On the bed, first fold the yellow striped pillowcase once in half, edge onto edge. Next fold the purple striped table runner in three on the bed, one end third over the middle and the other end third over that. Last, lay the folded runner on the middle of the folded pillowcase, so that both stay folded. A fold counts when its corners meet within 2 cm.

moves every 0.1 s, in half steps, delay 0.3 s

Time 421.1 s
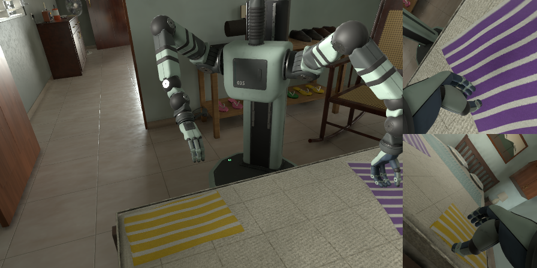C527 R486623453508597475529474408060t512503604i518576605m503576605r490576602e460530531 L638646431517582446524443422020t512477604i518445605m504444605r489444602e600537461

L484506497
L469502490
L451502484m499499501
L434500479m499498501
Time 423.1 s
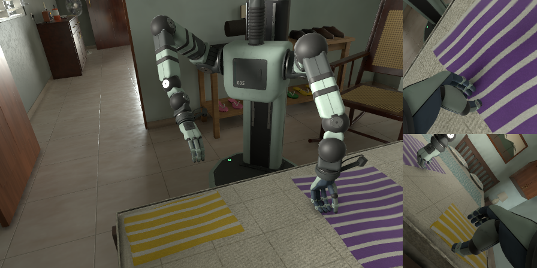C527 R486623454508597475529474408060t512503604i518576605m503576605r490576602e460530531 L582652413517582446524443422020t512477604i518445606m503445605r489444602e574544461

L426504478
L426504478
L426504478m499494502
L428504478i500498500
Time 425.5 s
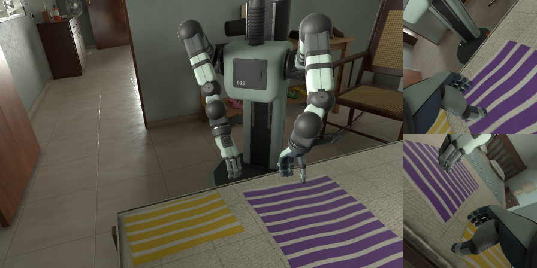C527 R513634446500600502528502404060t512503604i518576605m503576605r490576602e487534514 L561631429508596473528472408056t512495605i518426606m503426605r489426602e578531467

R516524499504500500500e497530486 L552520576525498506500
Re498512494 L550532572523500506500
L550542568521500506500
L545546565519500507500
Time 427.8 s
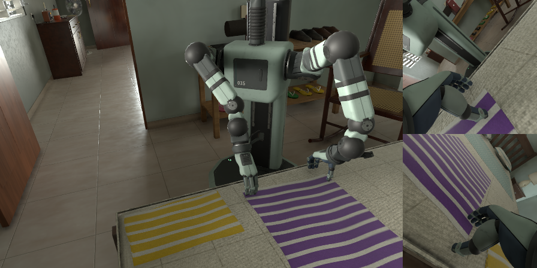C527 R527651446498600509518509402060t512503604i518576605m503576605r490576602e491553505 L594651458497600509529509405060t512497605i518425606m503425605r489424602e593543458

R462506529502494500500 L465504541t500497500e484494503
R451506538502494500500m499497501 L452504554t499492501
R445506544496494498500m498495501 L447504560t498490501
R447510544488494497500m498494501 L451504560t498489501
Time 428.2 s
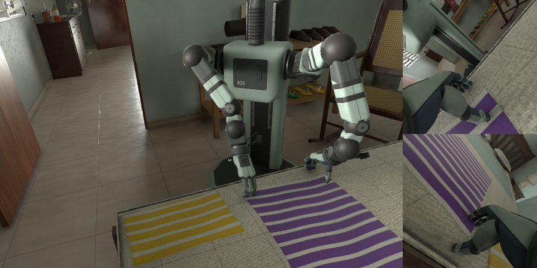C527 R526653447498600507519508402061t512503604i518576605m504578604r490576602e488554505 L593653460498600507530508405065t513502604i518425606m503425605r489424602e591544458

R462512533480496496500m498493501 L465504543t497488501
R476514524475498494500m498493501 L476504530502500500500t498486500
R483514517473498492500m499493501 L482508524493500492500t498486500
R483514517473500492500 L484510521483502485500t498485500
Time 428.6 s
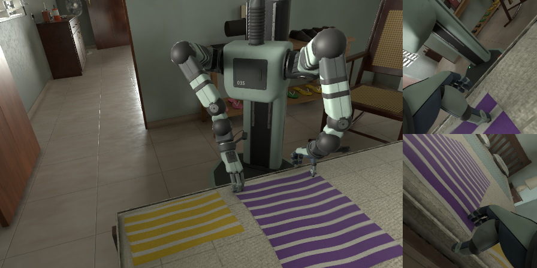C527 R517653454499600503524504403062t512503604i518576605m504579605r490576602e477551509 L584653470498600507530507405067t514504604i518425606m503425605r489424602e585541460

R483512515479500494500m499493500 L486512521481502483500
R487510513486500495500m499493500 L489510517485502485500t498488500
R491510509486500497500 L491508515487502485500
R491510509486500497500m500493500 L491508513485502485500
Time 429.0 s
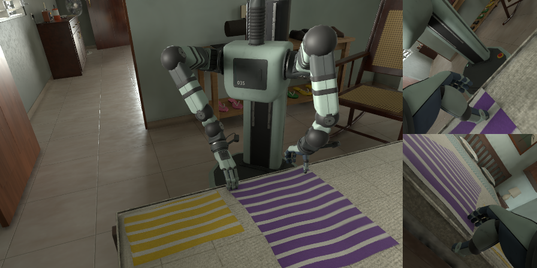C527 R513656457505598481526480406061t512503604i518576605m503577606r490576602e468556512 L579654476505600499530498405061t513498604i518425606m503425605r489424602e578538463

R491510509488500495500 L491510513485504487500
R491508509488500495500 L491510513485504487500
R491510509486500497500m499493499 L491508513485504487500t499491501
R491510509486500497500m499493499 L493508513485504487500
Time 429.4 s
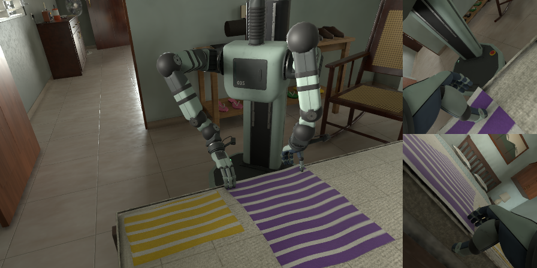C527 R511657459509595469526468409061t512503604i518576605m503576606r490576602e464561513 L577656477516598486528482406059t512496604i518425606m503425605r489424602e568536468

R491508509488500495500 L493510513485504485500
R491508509486500495500 L493510513485504485500t498491500e464508523
R491508507486500495500 L493508513485506487500e477506516
R491508507486500497500 L495508510485506487500e481506512
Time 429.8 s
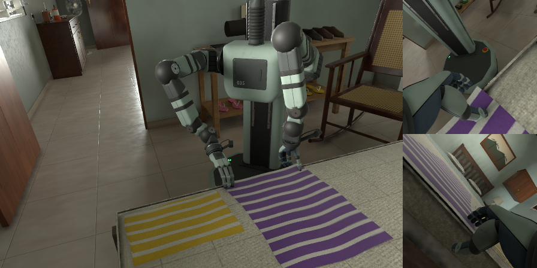C527 R510658459512591459525458413060t512503604i518576605m503576605r490576602e462568513 L576657479526593473523467408059t513496605i518425606m503425605r489424602e558536473

R491508507486500497500 L495508510485506485500e479510512
R491508507486500495500 L495508510485506485500e479514512
R491508507486500495500 L495508510485506487500t497491500e477516512
R492508505486500495500m500495500 L495508510485506487500e475518512
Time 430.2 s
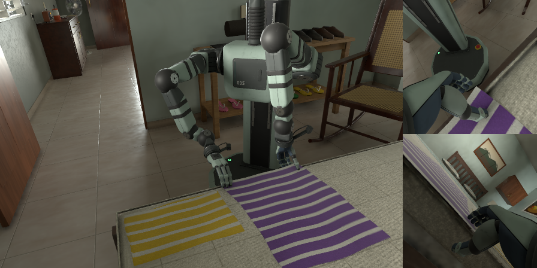C527 R509659460515586451524449418060t512503604i518576605m503575605r490576602e460576514 L576658480533587462516455412059t513497605i518425606m503425605r489424602e552537478

R492506505486500495500e491544517 L495508510485506485500e477520510
R492506505486500497500e488544521 L495508508487506487500e479522510
R494504504 L496504506491504493500e485514507
Lt497492500
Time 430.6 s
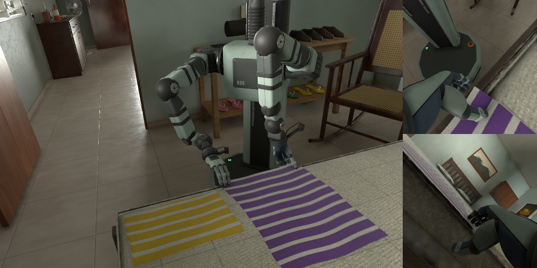C527 R507660461518579441523438425060t512503604i518576605m503575605r490576602e459586516 L575660481541576450506442418059t513496605i518425606m503425605r489424602e547540481

hold
hold
R497502508m500496499 L500502500e507504489
R495498512e485508513 L502500498e515500483
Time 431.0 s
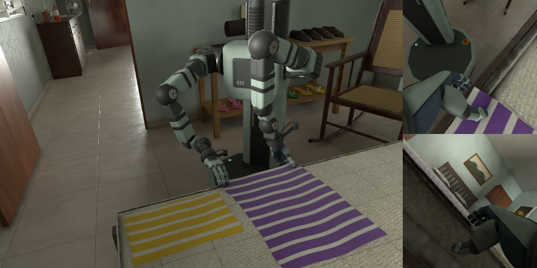C527 R506661461520574436522433429060t512503604i518576605m503575605r490576602e458591519 L574660482544569443500436423058t513496605i518425606m503425605r489424602e544543482

R497484510500500500500e475498520 L502486498t496494500e525486482
R500472502498500498500m500497500e474492520 L502474498e529476486
R502480496490500497500m500501500e482516524 L494482500492504497500t499500500e508492495
R502498498482500495500m500504500e490550529 L484500505483508493500t502505500e481518508
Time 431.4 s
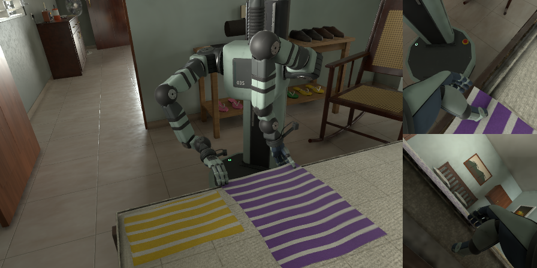C527 R506661462520574436522433429060t512503604i518576605m503575605r490576602e456592520 L574660482544569443500437423058t513495605i518425606m503425605r489424602e545543481

R498508498477500494500m500504500e497564532 L478510506479508494500t503506500e467532513
R500508494479500494500t500502500i500498500m500501500r500498500e502560530 L482510501479506494500t502503500m500502500r500501500e471534510
R504504480488500495500e505540518 L497506486488504497500t501499500m500501500r500502500e497524488
R511500465t500503500i500497500m500498500r500499500e508522505 L510502469t501492500i500503500m500502500r500503500e527512464
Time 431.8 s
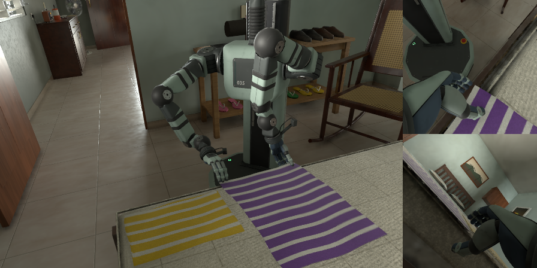C527 R506657462521571433521430432059t512503604i518576605m503572605r490576602e452596525 L574657482544567440498434425054t510491605i518425606m503425605r489424602e547542480

R511496467498500500500t500505500i500497500r500498500e508506497 L511496467t501499500i500502500m500502500e535502463
R508492479t500502500i500497500r500499500 L510492479t500497500i500502500r500503500e526498478
R506490494t500501500r500496500 L506490494t501484498i500509500m500507500r500503500e515496489
R502492502t500508500i500494500m500497500r500494500 L502492502t500498500i500502500m500503500
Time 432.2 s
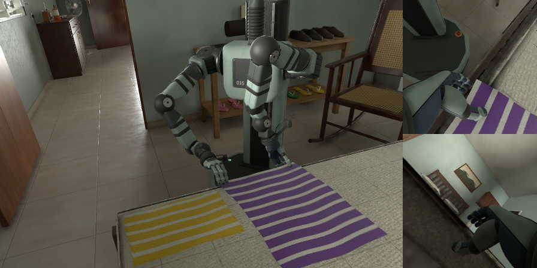C527 R507658457524562425518421441057t513505604i518574605m503574605r490575602e453605529 L571658478544558431493426433055t512493605i518425606m503426605r489426602e546546478

R500494504t500502500i500498500m500499500r500499500 L500494504t500501500i500503500m500504500r500504500
R498494504t500504500i500495500m500496500r500498500 L500494506t500499500i500502500r500505500
R498492504t500503500i500496500m500495500r500496500 L502492506t500488498i500507499m500504499r500505500
R500492504t500504500i500495500 L502492506t500498500i500502500m500503500r500502500
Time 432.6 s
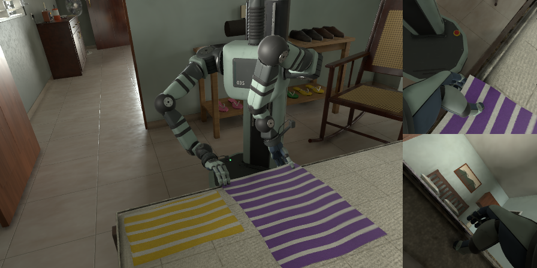C527 R508657455523561425518421441051t513508604i518570605m503573605r490571602e453604528 L573657476544558431493426433039t513483604i518432606m503431605r489429602e550545474

R500492504t500504500i500496500m500495500r500495500 L500494504t500501500i500503500m500505500r500504500
R500492504t500504500i500496500m500496500r500495500 L500494504t500502500i500504500m500504500r500505500
R498494504t500504500i500496500m500496500r500495500 L500492506t500499500i500506500m500505500r500505500
R498494506i500496500m500496500r500494500 L502492506t500497500i500506500m500505500r500505500
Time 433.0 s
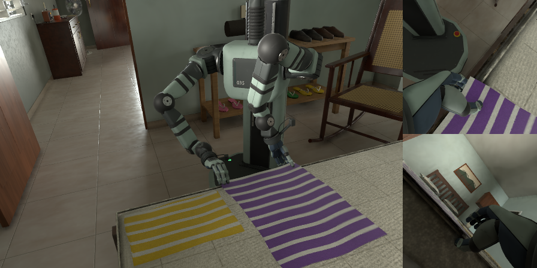C527 R508656456523561425518421441040t513513604i518565605m503568605r490567602e453603528 L573655477544558431493426433032t513479604i518436605m503434605r489434602e550544475

R500492506t500504500i500496500m500496500r500494500 L502494506t500497500i500505500m500504500r500505500
R500492504t500504500i500496500m500496500r500494500 L500494504t500497500i500505500m500505500r500505500
R500494502t500504500i500496500m500496500r500495500 L500492504t500497500i500504500m500505500r500505500
R500494502t500504500i500496500m500495500r500495500 L502492504t500497500i500505500m500505500r500505500
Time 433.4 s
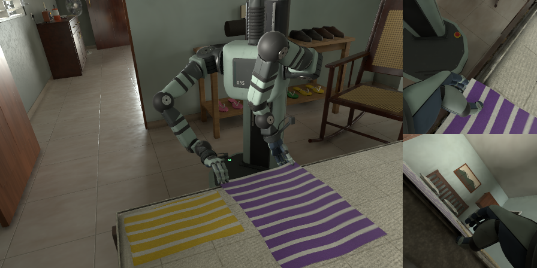C527 R507654456523561425518421441032t513517604i518560605m503563605r490561603e452602529 L573654477544558431493426433029t513481604i518440606m503439605r489439602e550543476

R502492500t500504500i500496500r500496500 L504494502t500497500i500504500m500505500r500505500
R502492500t500504500i500496500m500496500r500496500 L504494500t500496500i500505500m500505500r500505500
R502494502t500504500i500496500m500496500r500494500 L502494502i500506500m500505500r500506500
R500494504t500504500i500496500m500496500r500494500 L502494504t500496500i500506500m500505500r500506500
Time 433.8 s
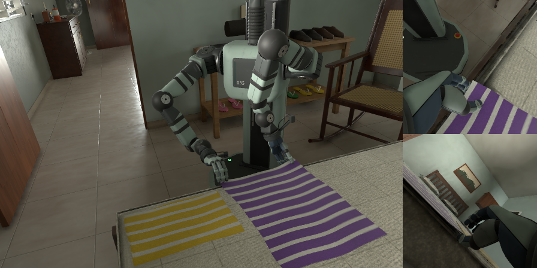C527 R507653457523561425518421441023t513521604i518555605m503558605r490554603e451601529 L573653478544558431493426433020t513478604i518446606m503445605r489445602e550541476

Rt500505500i500496500m500496500r500494499 Lt499496500i500506500m500505500r500506500
Rt500505500i500496500m500496500r500494499 Lt499496500i500507499m500505500r500506500
Rt500505500i500496500m500496500r500494500 Lt500496500i500507499m500505500r500506500
Rt499505500i500496500m500496500 Lt500496500i500506498m500505500r500506500
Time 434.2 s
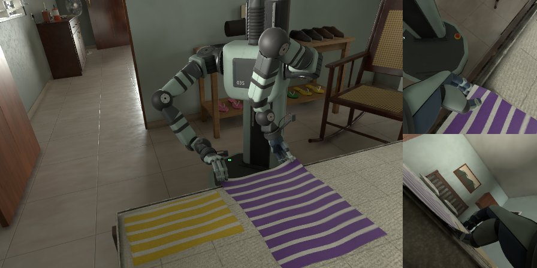C527 R507652457523561425518421441013t513526605i518550605m503553605r490548603e451600529 L573651478544558431493426433010t513474604i518452606m503451605r489452603e551540477

Rt499505500i500496500m500496500r500495500 Lt500495500m500505500
R502496500502500500500t500505500i500495500m500496500 L502498500t500494500m500505500
R504482496510500503500t500506500i500495499m500496500 L504482494508498501500m500503499
R505466490519500507500t500507499i500494498m500495500 L505466488516494505500t502480492i498509496m501506496
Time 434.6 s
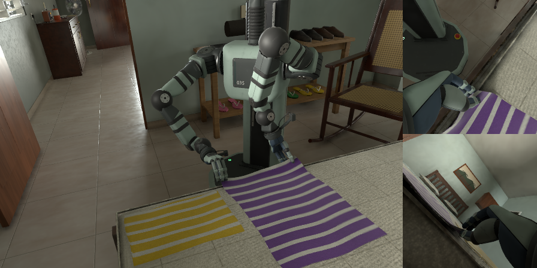C527 R507652457523561425518421441003t513531605i518546605m503548605r490541603e451600529 L573651478544558431493426433001t512471605i518458605m503457605r489459603e551540477

R507458487521500506500t500507499i500494498m500495500 L507460485521492506500t505465482i497518491m501511493
R505460488521500506500t500504498i500498499m500493499 L507464485521492506500t507458472i497524486m502514491
R502474494512500505500t501512496i499495498m500496498 L503478492t507459473m501514492
Rt503528488i498486494m501492495 L502492498504498502500i497524486
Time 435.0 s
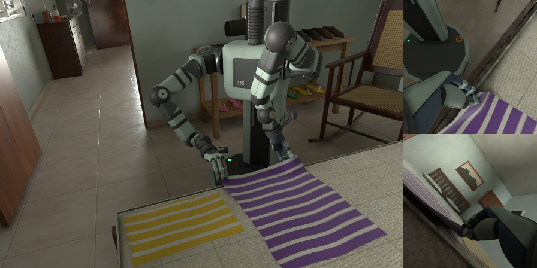C527 R507650456522566428519424437000t512533606i518544606m503545606r490538602e449593527 L574649477544561434494429430000t512471606i518458605m503459606r489461603e558535475

Rt505541477i497478488m501489492 Lt507461474
Rt507544472i497475486m501486491
hold
Lt507461474
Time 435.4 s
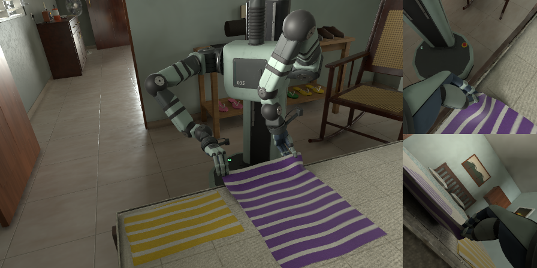C527 R508643454519574436522433429000t512534606i518544606m503544606r490538602e447583526 L575643475544570444500437422000t512467604i518459605m503460605r489461603e568529473

hold
Rt506541473 L504500502
hold
hold
hold
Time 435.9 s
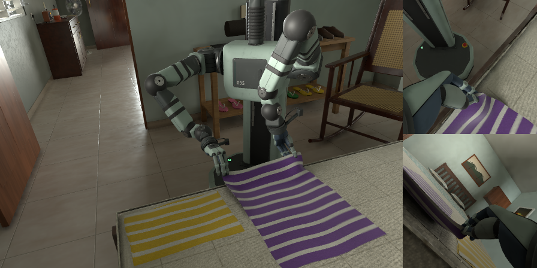C527 R508643454520574436522433429000t513536605i519544606m505545607r490538602e447583526 L574643475544570444500437422000t512467604i518459605m503460605r489461603e568529473

R505458488508500503500 L503458490506498502500
R512416475516498505500 L506416475514494505500
R514396473519498507500e502372506 L510400473517492509500
R512402477519500507500 L510402473517492511500
R506404479517502507500 L506406475515490515500e601458540
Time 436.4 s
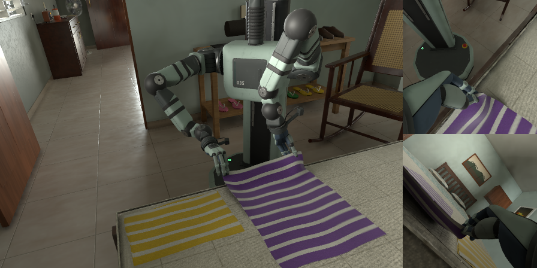C527 R508641453520576438522435428000t513537605i519544606m505545607r490538602e447578526 L575640474544571445500439421000t512467604i518459605m503460605r489461603e571526474

R507406481517500507500 L504406480512488521500e602468542
R507406485516500505500 L507406483510486525500e600476546
R503408488516500505500 L507408487510484527500e592488547
R503410488514500505500 L505408488510484527500t507461475e601510528
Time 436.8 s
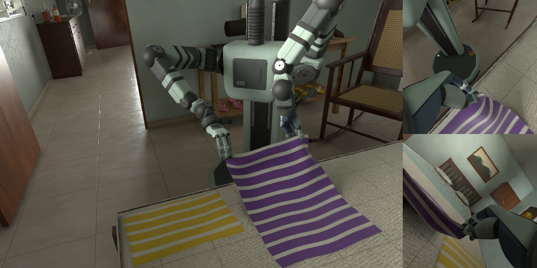C527 R510622448517583446525444421000t513537605i519544606m505545607r490538602e449552527 L576621469542579456509448415000t512467604i518460605m503460605r489461603e594513483

R503410490514502505500 L505410490510486529500e612546493
R502414496514502505500 L504414496510486529500e604566472
R500414502514500505500 L504414502512486529500e578564472
R495416512514500505500 L501416510512488529500e557554481
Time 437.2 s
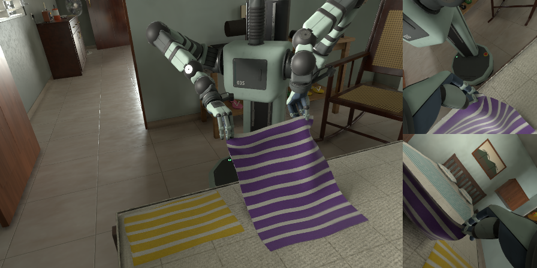C527 R512599445514589457527455415000t513538605i519544606m505545607r490538602e456534532 L577599465527591468529460413000t511466604i518460605m503460605r489461603e617510492

R491420519514500505500m500484491 L498420520512488529500e543544489
R490420525514500505500 L494420527512488529500e535538491
R490422529513500507500 L494422529512490529500e530534494
R489424533513500507500 L493424535514492527500e524528496
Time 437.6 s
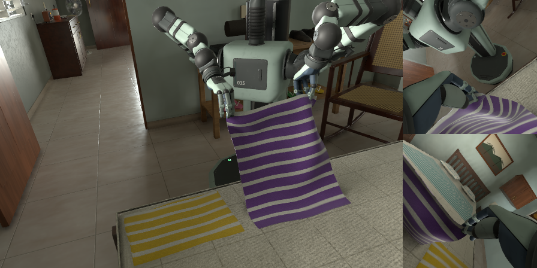C527 R512583445511593466528464411000t513538605i519544606m505546607r490538602e462522539 L578583465510597476543474414000t512466604i518460605m503460605r489461603e636524488

R487422539512500505500 L489424541514492523500e520524500
R482424548510500503500 L486426549512494519500e516518501
R480432552508500503500 L484432553507496513500e512516499
R483464543 L488462545505498508500
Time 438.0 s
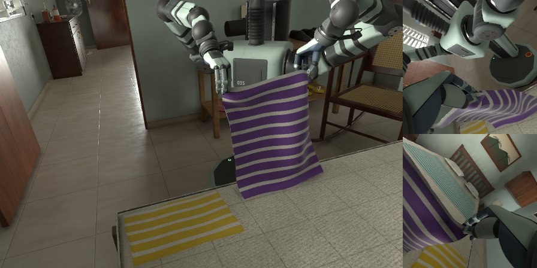C527 R510566450507597476529475408000t513539604i519544606m503545607r490538602e466515547 L576566471490598486554493416000t512466604i518459605m503461605r489460603e643532487

R488502531 L490502531
R493542509498500500500 L497540508496500498500
R497566492492500499500 L501564492492498495500
R504570476486500497500 L506566477487498489500e501516490
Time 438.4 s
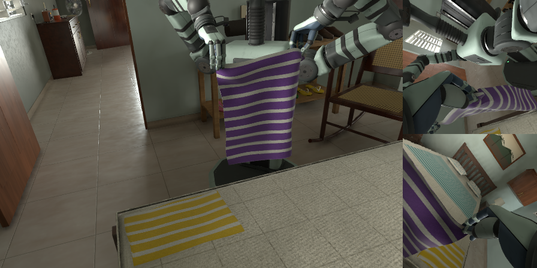C527 R507550462506598483529482406000t513539604i519545606m503545607r490538602e467511557 L573551482478597492557507418000t512466604i518459605m503461605r489459604e646535487

R509562461482500495500 L509558463483500485500
R514552449479500494500 L514548451478502482500
R517546438477500492500 L517540440476504480500
R519540434475500492500 L519536436474504478500
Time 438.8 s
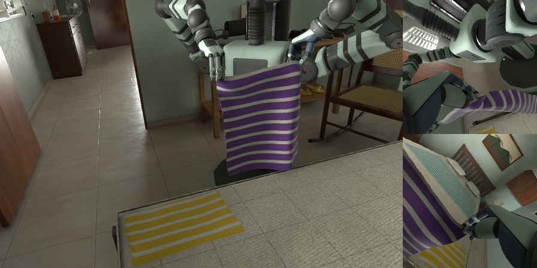C527 R507561460507597478529476407000t513539604i519545606m503545607r490538602e462514555 L573562480482598487558500418000t512465604i518459605m503461605r489459604e648541484

R521538430475502492500 L519536432474506476500m502513492
R521536430475502494500 L521534432472508474500e463446515
R521536430475500494500 L521534432472508474500e463448515
R521536432475500492500 L521534432472508476500e463456513
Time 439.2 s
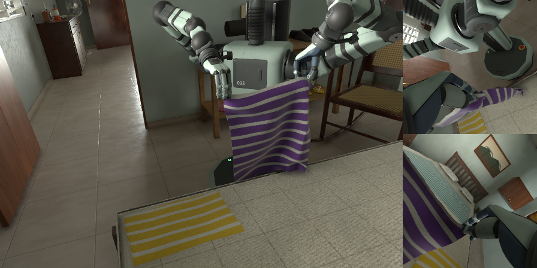C527 R511571447512592463528461412000t513539604i519544606m503545607r490538602e461520544 L577571467495596473555480419000t512465604i518459605m503460605r489459604e643534484

R521536432477500492500 L523534430474508478500e461462511
R523538430477500494500 L523536430474508478500e460466507
R522538428477502494500 L522538428474510478500e464476497
R522538428477502492500 L524538428474510480500e465484491
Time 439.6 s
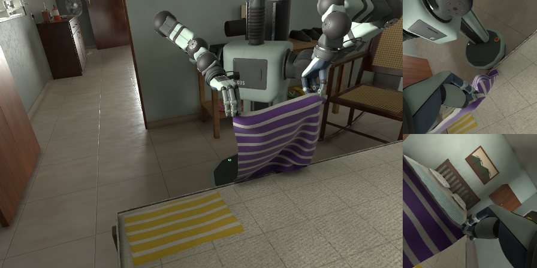C527 R516578431516584448525446420000t513539604i519544606m503545607r490538602e463528531 L581578452509589455544456422000t512464604i518459605m503460606r489460603e636524487

R521540430479500492500 L525540430474510482500e458478499
R519542438479500494500 L521542436474510482500e456478499
R516548447482500495500 L520548446477508484500e459488491
R513558461484502495500 L515560461481506487500e474504476
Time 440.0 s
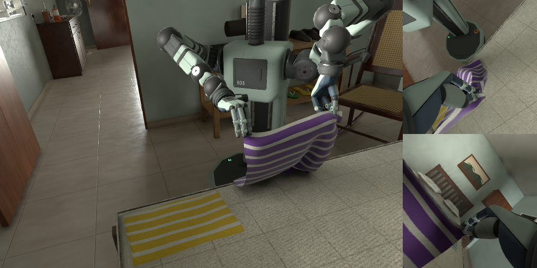C527 R521586415520574436522433429000t513539604i519544606m503545607r490538602e468542517 L586586436519578440532437429000t512464604i518458605m503459606r489460603e628519487

R508568475486502495500 L510570473485504491500
R503576488488500497500 L507580487488504495500i496525485
R500582496490500497500 L506584496490502497500
R498584500492502497500 L504586500492502497500
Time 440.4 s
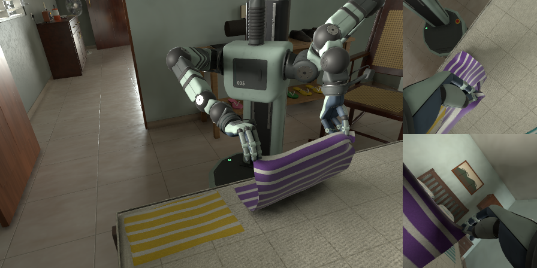C527 R524595403523566428520425437000t513539604i519544606m503545607r490538602e475558508 L590594424523566429521425437000t512463604i518458605m503459606r489460603e620516485

R498578500494502496500 L502582502492502497500
R498548500496500498500 L502552504
hold
hold
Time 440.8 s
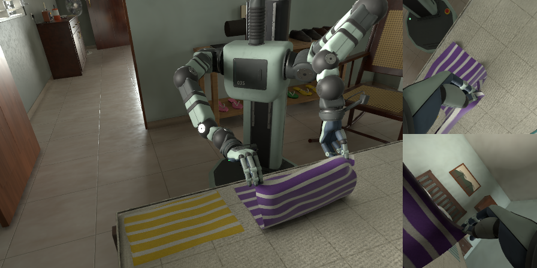C527 R526612400524560423518420443000t513539604i519544606m503545607r490538602e480574504 L591611420524560424518420443000t512463604i518458606m503459606r489460603e618522477

hold
R498498502
hold
hold
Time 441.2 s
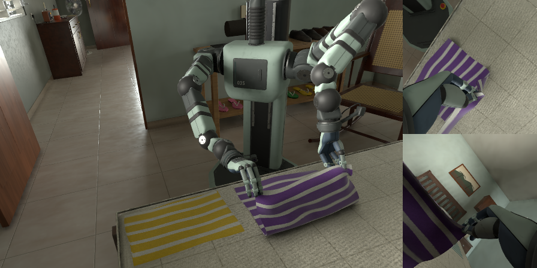C527 R526621400525558422517418445000t513539604i519544606m503545607r490538602e482580504 L591620420524557422517418445000t512463603i519458606m503459606r489460603e617525473

R507528509e506534502 L511532513e509522485
R516560519 L522562522
R518572527 L524572526
R514564531 L522566530500500500500
R509558535502502502500 L517560537504500502500
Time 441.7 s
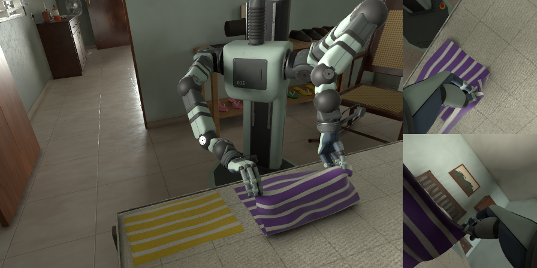C527 R526623401525558422517418445000t513539604i519544606m503545607r490538602e482583504 L592623421524557422517418445000t512463603i519458606m503459606r489460603e618526472

R505556538506502504500 L513558539506500502500
R499550536508500503500 L507552538508500503500
R495546533508500503500 L503546536508500503500
R494540527506500502500 L500540530506502502500e503530484
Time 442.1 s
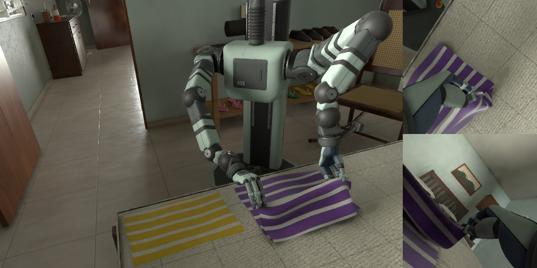C527 R530638407524559423517419444000t513539604i519544606m503545607r490538602e485592506 L596638427524559423517419444000t512463603i519458606m503459606r489460603e620534468

R494536521504500502500t506537475i496475487m502486492 L500534522504502502500t507465477i496525486
Rt503526484i497482491m501493494r499505501 L501520512t505475485i497517491m501508494r500498499
R496514504504502504500t499503496i498497497m501505498r500509501 L502506506502500500500t502496497i499500498m500494499r500491500
Rt498485500i499507498m501512499r500516500 Lt501512501i499488500m500490498r500486499
